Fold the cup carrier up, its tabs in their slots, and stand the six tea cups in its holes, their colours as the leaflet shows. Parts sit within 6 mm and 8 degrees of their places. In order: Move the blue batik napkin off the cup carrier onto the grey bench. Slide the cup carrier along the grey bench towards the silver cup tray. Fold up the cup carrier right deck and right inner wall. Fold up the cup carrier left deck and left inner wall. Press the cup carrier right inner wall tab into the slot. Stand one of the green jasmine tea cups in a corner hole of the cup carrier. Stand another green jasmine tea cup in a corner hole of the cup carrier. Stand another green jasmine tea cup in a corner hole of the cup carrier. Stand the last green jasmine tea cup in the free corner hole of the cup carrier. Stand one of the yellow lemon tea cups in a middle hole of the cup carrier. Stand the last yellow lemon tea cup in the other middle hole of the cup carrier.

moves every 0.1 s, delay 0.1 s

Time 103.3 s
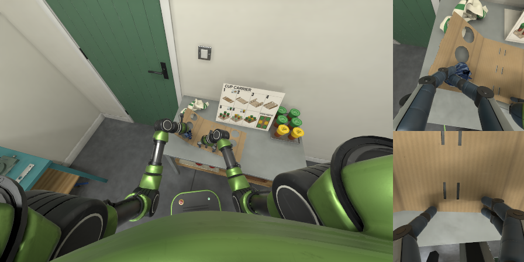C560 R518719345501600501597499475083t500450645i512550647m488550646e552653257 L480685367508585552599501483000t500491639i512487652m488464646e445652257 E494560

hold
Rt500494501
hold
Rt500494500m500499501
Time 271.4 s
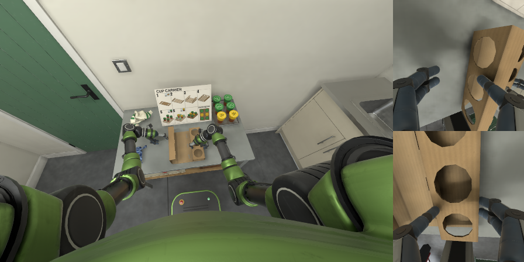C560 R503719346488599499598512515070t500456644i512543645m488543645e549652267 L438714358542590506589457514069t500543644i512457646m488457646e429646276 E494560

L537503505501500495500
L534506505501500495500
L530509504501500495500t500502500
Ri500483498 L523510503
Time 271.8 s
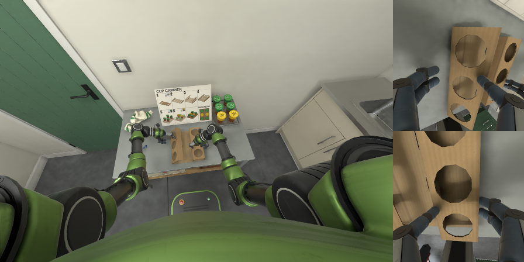C560 R503719346488599499598512515070t500456644i512543645m488543645e549652267 L452716360547588507587452513069t500543644i512457645m488457646e433646277 E494560

L513507502
Rm500485499
hold
hold
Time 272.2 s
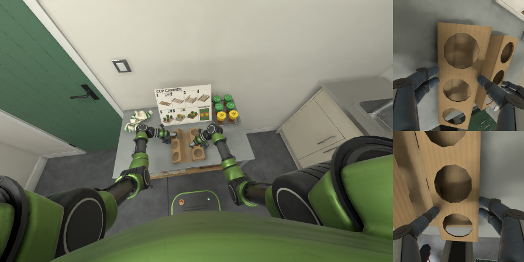C560 R503719346488599499598512515070t500456644i512543645m488543645e549652267 L457718361549587507586450513070t500544644i512457645m488457646e434646277 E494560

L498502499500500498500
Ri500482498 L496504499501500495500
L495505499501500493500
L495506499501500492500
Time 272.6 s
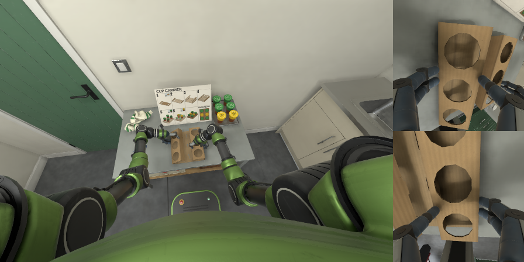C560 R503719346488599499598512515070t500456644i512543645m488543645e549652267 L456718361553584508583446512072t500546644i512457645m488457646e433645279 E494560

L496507499501500491500
Ri500482497 L496506499501500491500
Rt500522498 L498504499501500494500t500499500
Lt500497500
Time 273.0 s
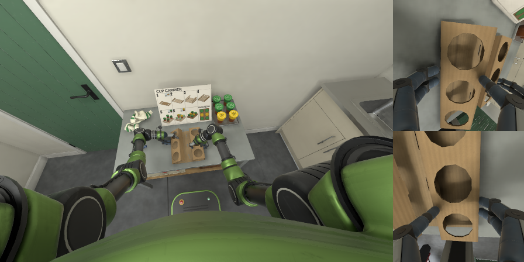C560 R503719346488599499598512515070t500456644i512543645m488543645e549652267 L455720361562578509577438512073t500547644i512457645m488457646e429642284 E494560

hold
Rm500485498 L499501500500500500500t500495501
hold
Rt500523498 Lt500494500
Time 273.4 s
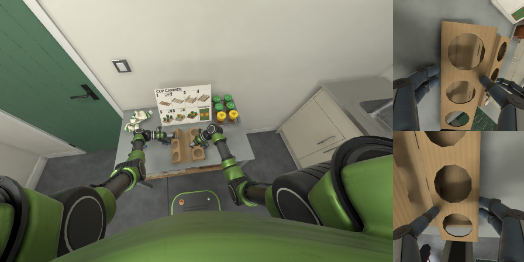C560 R503719346488599499598512515070t500456644i512543645m488543645e549652267 L455720361562578509577437512073t500548644i512457645m488457646e429642284 E494560

Lt500493500
L501501500500500500500t500492500
L502502500500500499500
L504501500t500492499
L505500500500500502500t500492499
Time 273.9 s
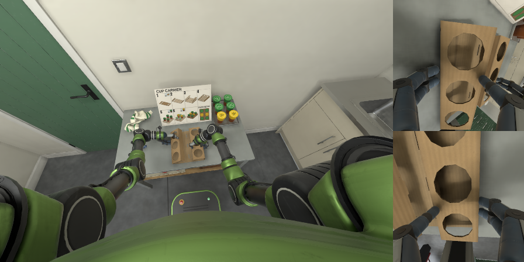C560 R503719346488599499598512515070t500456644i512543645m488543645e549652268 L455720361563577509576436511072t500546645i512457645m488457646e429642285 E494560

L506499500499500505500
L507498500499500508500
L509497501498500509500m500502500
L510496501498500510500i500502500
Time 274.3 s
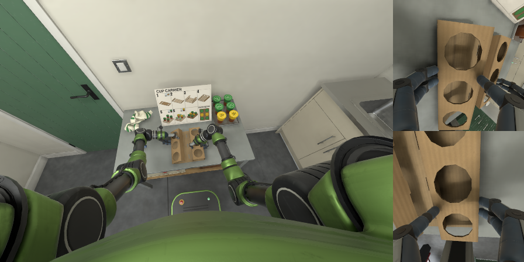C560 R503719346488599499598512515070t500456644i512543645m488543645e549652267 L457720361559580509580441512070t500542644i512455645m488454645e432644281 E494560

L508496501499500508500i500504500m500504500
L506497500t500499500m500506499
Ri500482498 Li500506500
Lt500501501i500507501m500507500
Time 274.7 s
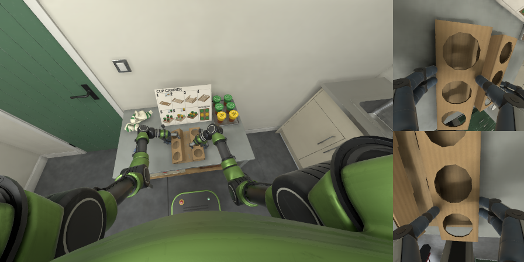C560 R503719346488599499598512515070t500456644i512543645m488543645e549652268 L459719361552585508584448513070t500540644i512453645m488453645e434645279 E494560

Lm500508500
Lt500501500i500507500
Lt500501500i500508500m500508500
Lt500501500m500508500
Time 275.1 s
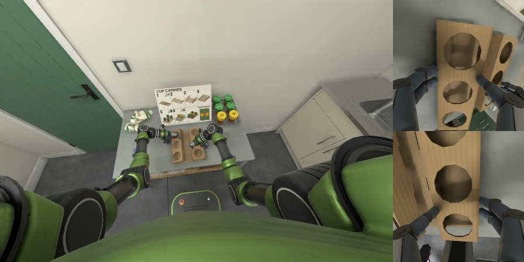C560 R503719346488599499598512515070t500456644i512543645m488543645e549652268 L459719361551586508585448513070t500542644i512455645m488455645e434646278 E494560

Lt500501500
Lt500501500i500507500m500508500
hold
hold
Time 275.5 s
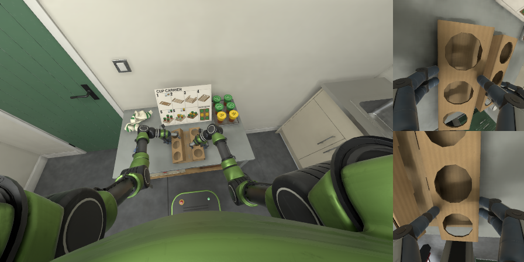C560 R503719346488599499598512515070t500456644i512543645m488543645e549652268 L459719361551586508585448513070t500544644i512457645m488457645e434646278 E494560

hold
L508500500499500503500i500506500
L512498501499500507500m500507501
L516498501498500509500
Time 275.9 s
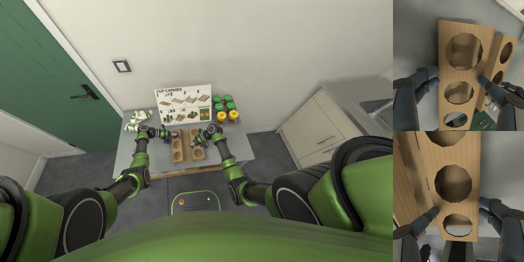C560 R503719346488599499598512515070t500456644i512543645m488543645e550652268 L459719361549587507586450513070t500544644i512457645m488457645e436646277 E494560

L517498502498500509500
L518500502498500509500
Rm500484498 L517501502499500509500
Ri500481497 L512500501
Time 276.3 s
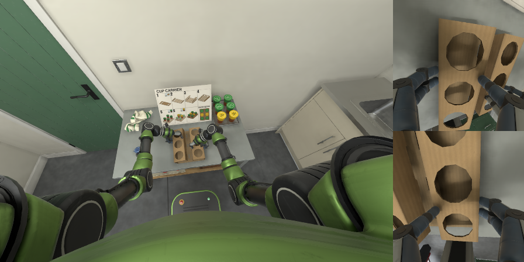C560 R503719346488599499598512515070t500456644i512543645m488543645e549652268 L463718362540592506591460514070t500545644i512458645m488458646e438647276 E494560

L507499500500500503500
Lm500506499
Lt500498499i500505500
hold
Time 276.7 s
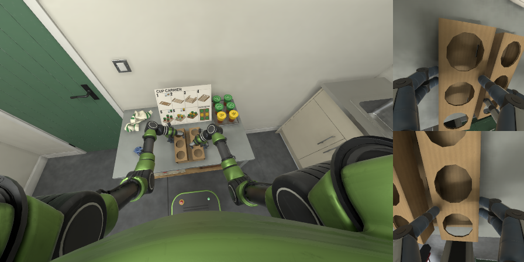C560 R503719346488599499598512515070t500456644i512543645m488543645e549652268 L465718362534594505593466514071t500546644i512458645m488458646e439647275 E494560

Lt500497499
L503500500500500501500t500497500
L505500501499500505500t500496500i500504500
Ri500481498 L507499501498500509500m500505499
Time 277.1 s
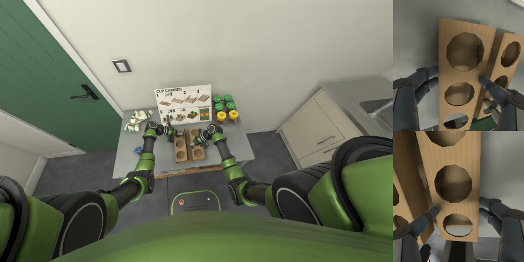C560 R503719346488599499598512515070t500456644i512543645m488543645e549652267 L465718362533594505593466514071t500546643i512458645m488457645e440647275 E494560

L508499501498500512500t500496501
L507499501499500510500
Lt500496501
Rm500484498 Lt500496500
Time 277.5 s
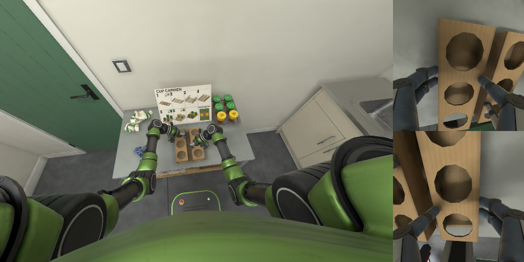C560 R503719346488599499598512515070t500456644i512543645m488543645e549652267 L467718362522598503596478515071t500545644i512457646m488456645e442648274 E494560

L501498500500500501500m500507500
hold
hold
Rm500483498 L503499501
Ri500480497 L504499501i500506499
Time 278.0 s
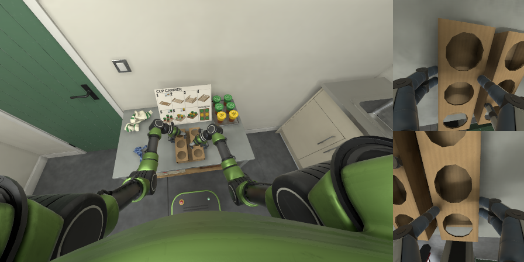C560 R503719346488599499598512515070t500456644i512543645m488543645e549652267 L467718362521598503597479515071t500544644i512456646m488456645e442648274 E494560

L505499501500500502500
L505499501500500503500m500508499
L504500501499500504500
L504500501499500504500
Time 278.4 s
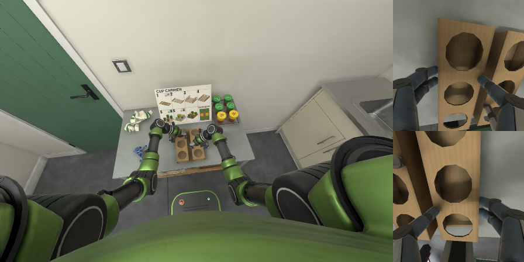C560 R503719346488599499598512515070t500456644i512543645m488543645e549652267 L468718363518598503597481515071t500544644i512456645m488456645e443648274 E494560

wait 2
Lt500496499i500507499m500509499
hold
Ri500480498
Li500508500
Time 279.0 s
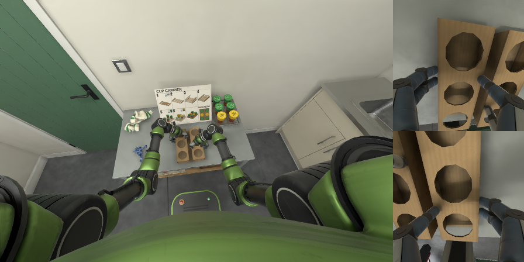C560 R503719346488599499598512515070t500456644i512543645m488543645e549652267 L469719363515599502598484515071t500544644i512456645m488456645e443647275 E494560

L502500500500500501500
L502502500500500502500m500510499
L502504500500500503500
L502506500500500504500t500495500i500508500
L502506500t500495501
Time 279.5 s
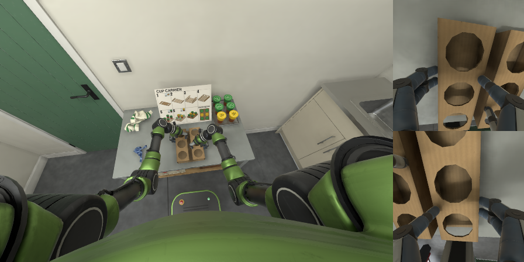C560 R503719346488599499598512515070t500456644i512543645m488543645e549652268 L469719363513599502598487515071t500545643i512456645m488456645e444647275 E494560

Lm500510500
L502507500499500502500
Ri500479497
Li500509500
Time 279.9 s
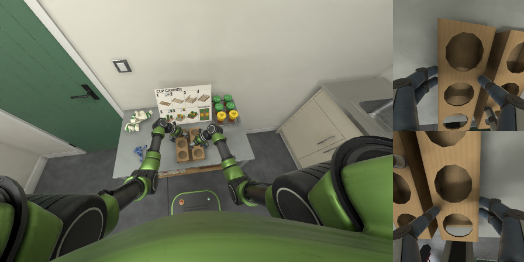C560 R503719347488599499598512515070t500456644i512543645m488543645e549652268 L469719363513599502598487515071t500545644i512456645m488456645e444647276 E494560

hold
R501508498499500497500 L502506500499500502500
R502504498498500503500 L500502500500500495500t500494502
R505498498497500509500 L498496499501500489500m500511499
R511489499498499510500t500523498m500483499 L491487498502500489500
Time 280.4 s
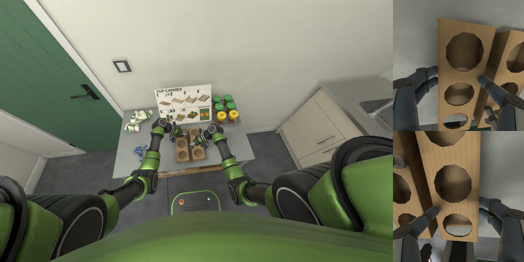C560 R503719346486599498598515514070t500455645i512542645m488542645e550652268 L469719363517599502597483515071t500545645i512457645m488457645e443647276 E494560

R518479500499499508500 L484476496502500492500t500493500
R524465502t500523497 L475464495t500502499m500505500
R527454504t500524496i500481498 L469455493501500499500t500504499i500495500m500495501
R522446509502500501500 L465448492505499503500t500505499i500493500m500492501
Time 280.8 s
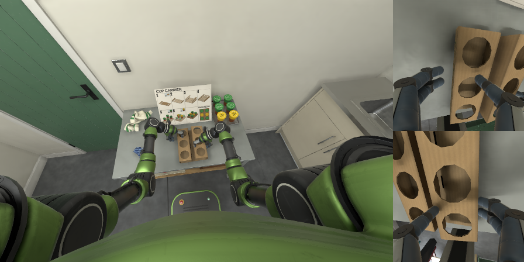C560 R510708346477597497596523515070t500455645i512542645m488542645e551652265 L461708361525597504596474514059t500541645i512464645m488466645e440648271 E494560

R515443514505500501500 L462446490509499506500i500493500m500492500
R507441519507500502500i500481498m500484499 L460444488513498510500m500495500
R502439521508500502500t500524495 L459442487515498511500
R499438522509500502500 L458441486517497512500
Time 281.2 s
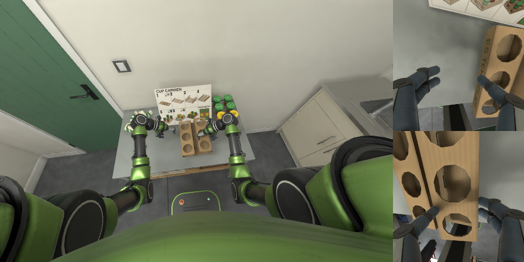C560 R514688353475597504596524516071t500455645i512543645m488543646e552652268 L448689358516597518597481513069t500544644i512458645m488458645e439651262 E494560

R498438522509500502500m500484498 L457441486517497512500
R497438521509500503500t500524495 L457442486517497513500
R497440521509500503500 L457443486517498513500
R498445519509500502500t500524495 L461448487516498512500
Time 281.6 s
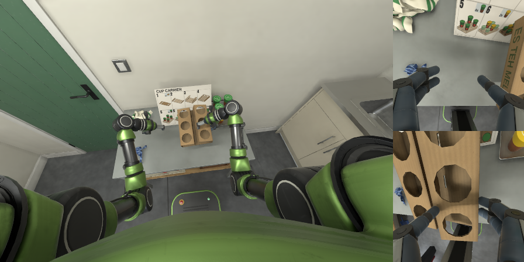C560 R513670360473595513595525518071t500456645i512543646m488543646e552651274 L434671355504593536599491514070t500544644i512457645m488458645e439652256 E494560

R498453517508500502500 L467455490514498510500
R499469510t500524495i500480497m500483497 L479471493
R500484505 L490486497504499503500
R500495501
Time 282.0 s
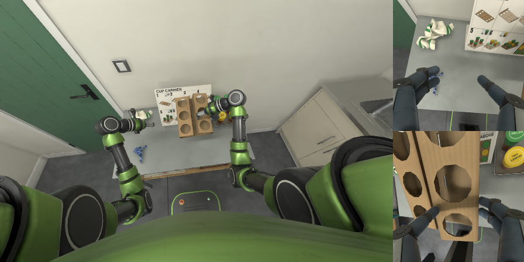C560 R513655365471594520595525521071t500455644i512543646m488543645e551649282 L424657352494587549599499515070t500544644i512457645m488458645e439652253 E494560

hold
hold
Rt500525495
hold
hold
R501499498 L501499498
Ri500480496
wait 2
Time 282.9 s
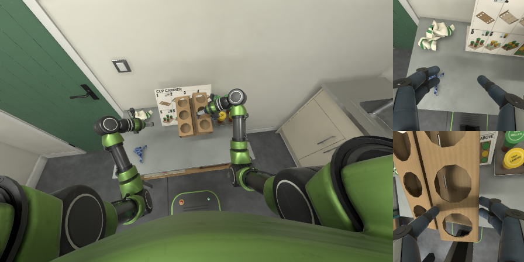C560 R513654365471593520595525520071t500456644i512543645m488543645e551649282 L423657352493587549599500515070t500544644i512457645m488458645e439652253 E494560

hold
R498508493498499501500 L504506498497500500500
R496518488496499502500 L507514497493500500500
R494530482494499502500 L511523496489500500500
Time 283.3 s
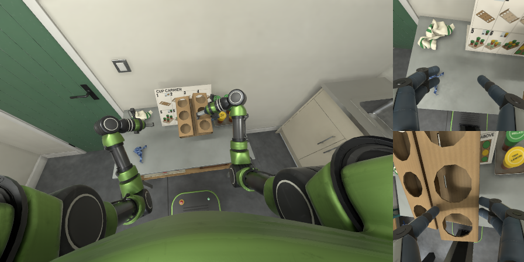C560 R512656364470594519594526521071t500456644i512543645m488543645e551649282 L424658352493588548599500515070t500544644i512457645m488458645e439652253 E494560

R492537478493500503500i500479497m500482498 L514528495486500500500
R491542475492499503500 L516531495484499500500
R491545475491499504500 L517532495484499500500
R491546476491499504500t500526495 L519533496484499500500
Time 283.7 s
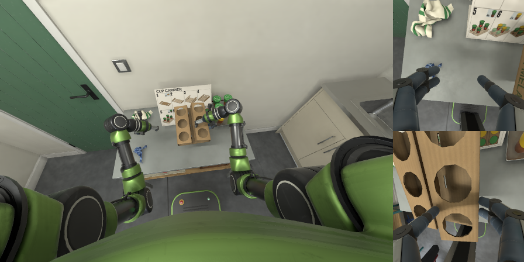C560 R509671356467594509593531519071t500456644i512543645m488543645e551651273 L429669350493595530599503515070t500544644i512457645m488458645e439652255 E494560

R492547478491500503500 L521534496484500500500
R494547481493500502500 L527535497486500500500
R496546485496500502500 L531537498488500499500
R497546487497500502500 L535538500490499499500
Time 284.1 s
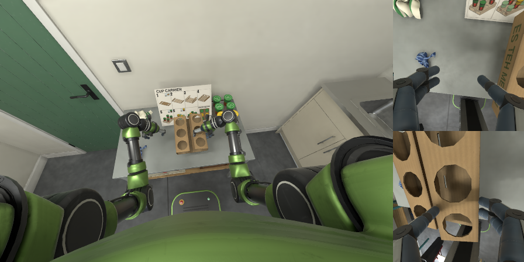C560 R506687349464593500592536516071t500456644i512543645m488543645e552652267 L438682349493599513599505515070t500544644i512457645m488458645e440652258 E494560

R498545488 L537537501490499500500
R498543489498500501500 L536535501491500500500
R499540491 L534533501492500500500
R499534494499500501500i500479498 L529530501495500500500
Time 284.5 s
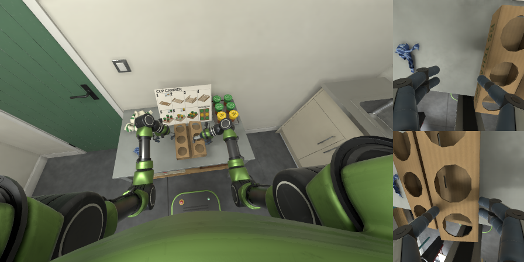C560 R505703346462593498592537515071t500456644i512543645m488543645e552653264 L450695349492600501599507515070t500544644i512457645m488458645e442651260 E494560

R500528496 L525527501497500501500
R500523497500500500500 L522524501499500502500
R500520498m500481498 L519521501500500502500
R500516499i500478497 L515517501
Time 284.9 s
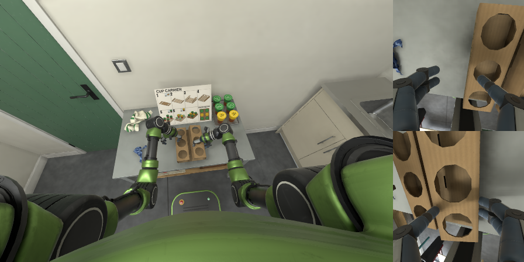C560 R505712345462593497591538515071t500456644i512543645m488543645e552653264 L458704350490600498598510515070t500544644i512457645m488458645e444651262 E494560

R500512499 L510514500
R500508499 L507512500
R499507499 L505510499
Rt500527495 L503507499
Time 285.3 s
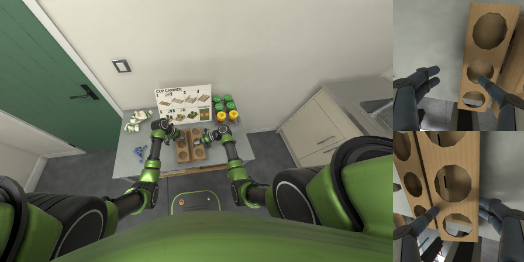C560 R505716345462593497591538515071t500456644i512543645m488543645e552653265 L461709350490599498598510515070t500544644i512457645m488458645e445651262 E494560

L501503499
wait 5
L499499499
hold
hold
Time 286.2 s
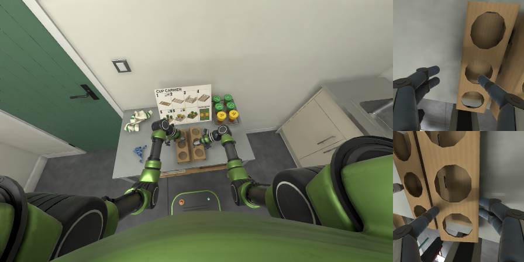C560 R505716345462593497591538515071t500456644i512543645m488543645e552652265 L462709350490600498598510515070t500544644i512457645m488458645e445651262 E494560

Ri500477497m500480498
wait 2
L501512498500500501500
L502524498500500502500
L503534497
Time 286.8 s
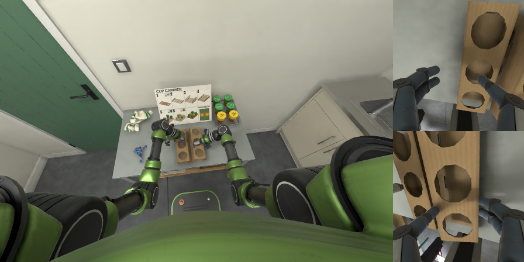C560 R505716345462593497591538515071t500456644i512543645m488543645e552652265 L461710350490599498598510515070t500544644i512457645m488458645e445651262 E494560

L502535498
L501531498
L501525499
R500500500500500498500t500528495 L500520499
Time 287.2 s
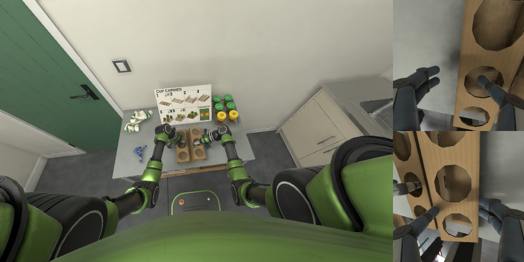C560 R505716345462593497591538515071t500456644i512543645m488543645e552653265 L462722350488599498598512515070t500544644i512457645m488458645e445651263 E494560

R500501500500500495500i500477496 L500516499
R500501500500500493500
R500501500500500493500 L499509498
R500501500499500493500m500480498 L498509498499499502500
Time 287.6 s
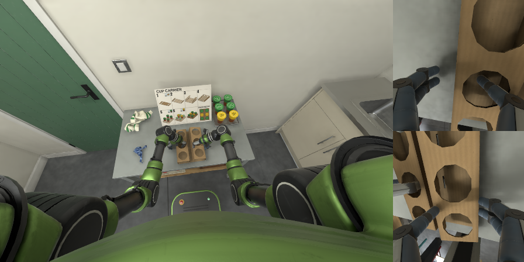C560 R505717346468595497593532515070t500456644i512543645m488543645e551652267 L462726351490600499598510514068t500543643i512457645m488458645e445651265 E494560

R500501500499500492500
R500501500500500492500 L498508498t500503502
R500501500500500492500
Lt500504502
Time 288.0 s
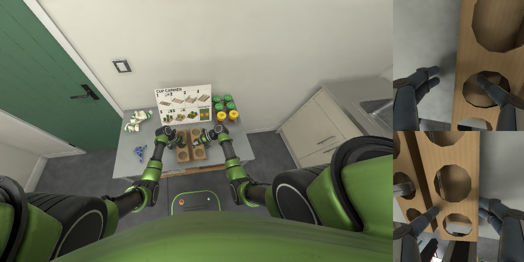C560 R505718346475597497596525515070t500455644i512543645m488543645e551652267 L463726351491600499599509515068t500542643i512457645m488458645e445651265 E494560

R500499500
Ri500478497 Lt500505502
hold
hold
R499499499 Lt500506501
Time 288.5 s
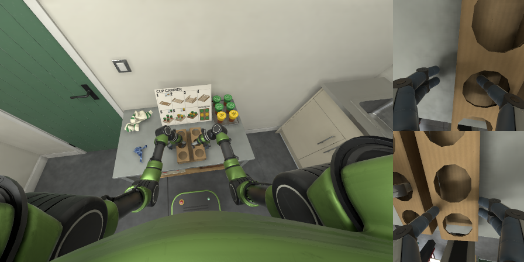C560 R505718346479598497597521515070t500456644i512543645m488543645e550652268 L463726351492600499599508515068t500542644i512457645m488458645e445651265 E494560

R498499499t500529495m500481497
R498499499500500498500
R497500499500500497500i500478497 Lt500507501
R497500499501500495500
R496500499501500495500 Lt500508501
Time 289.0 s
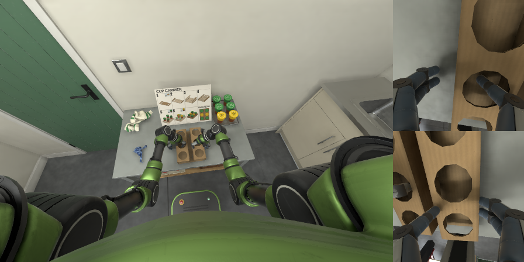C560 R505718346481598497597519515070t500456644i512543645m488543645e550652267 L462726351492600499599509515068t500542644i512457645m488458645e445651265 E494560

R496501499501500495500
R496501499500500496500t500527495
R497501499500500497500 Lt500508501
Lt500509501
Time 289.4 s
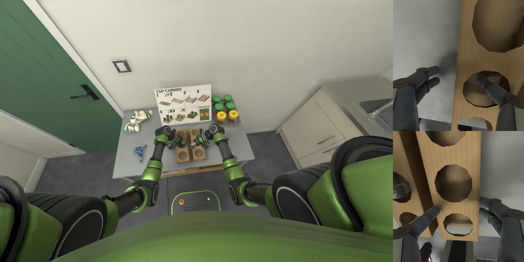C560 R504718346485599498598515515070t500457644i512544646m488544645e549652268 L462726351491600499599509515068t500543644i512457645m488458645e445651265 E494560

R499501499i500477496
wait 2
R501500499500500500500 Lt500510501
R501500500499500502500t500526496i500476496m500479497
hold
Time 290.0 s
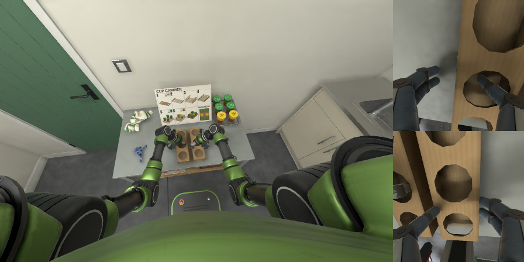C560 R504718346484599498598516515070t500456644i512544645m488544645e550652267 L462726351492600499599509515069t500543644i512457645m488458645e445651265 E494560

R499499499
R497500499500500498500 Lt500510501
R497501499501500497500t500526495m500479496
R496501499501500496500i500476496
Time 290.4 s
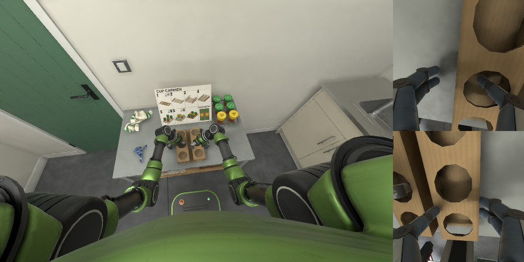C560 R503718346485599497598515515070t500456645i512543645m488544645e549652267 L462726351491600499599509515069t500543644i512457645m488458645e445651265 E494560

R496501499501500496500
Lt500511501
R497501499500500498500
R498501499t500525495
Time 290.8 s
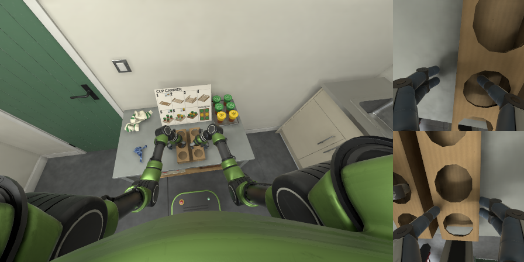C560 R503719346488599498598512515070t500457644i512544645m488544645e549652267 L462726351491600499599509515069t500543644i512457645m488458645e444651265 E494560

hold
Ri500475495m500478496
Rt500524495m500477496
R498502499500500498500 Lt500512501
R498504499500500496500
R499504500500500497500t500524496
R500502500500500499500i500474495
R502501500499500502500t500523496m500476496
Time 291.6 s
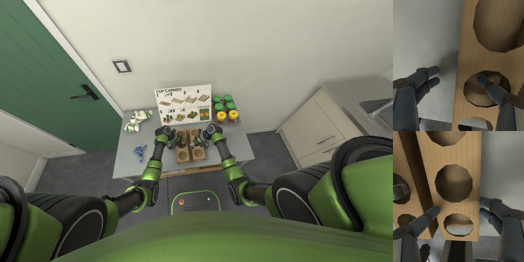C560 R503719346489599498598511515070t500457644i512544645m488544645e549652268 L462726351491600499599509515069t500544644i512457645m488458645e444651265 E494560

R502499500499500503500 Lt500512501
R504497500499500505500i500474496
R506495501499500507500t500524496m500477497
R508494501499500508500
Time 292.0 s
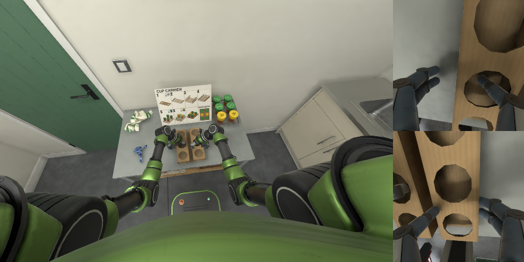C560 R504718346485599498598516515070t500455644i512543645m488543645e550652267 L462726351492600499599508515070t500544645i512457645m488458645e445651265 E494560

R509493501499500509500t500525496m500478497
R508494501499500507500i500477496m500479497 Lt500511500
Rt500527496m500480497
Rt500528496i500478497
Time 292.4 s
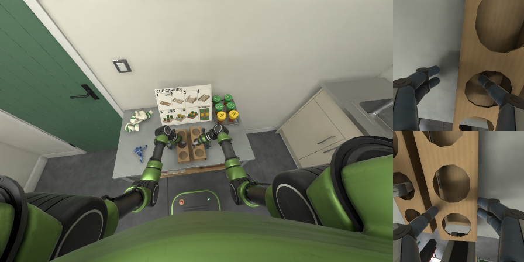C560 R506717346475597496596525515070t500454644i512541645m488541645e551652267 L462726351492600499599508515071t500546645i512457645m488458645e445651265 E494560

Rm500481498 Lt500508500
Ri500479497
Rt500528495m500481497 Lt500507500
Rt500529495m500481497 Lt500506501
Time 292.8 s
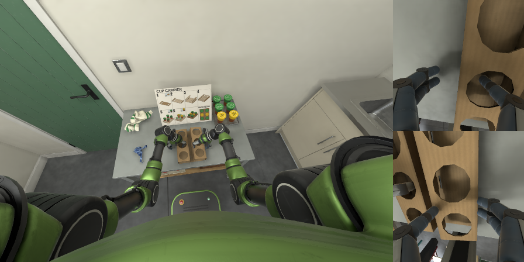C560 R507717346474596496595526514070t500454644i512541646m488541646e551652267 L462726351492600499599508515072t500547644i512457645m488458645e445651265 E494560

R499499499500500498500i500479496m500482497
R497500499500500497500i500480496 Lt500505501
R496500499500499496500t500529495 Lt500505501
R494500499501499496500t500529495 Lt500505501
R493501498501500496500m500482496 Lt500505501
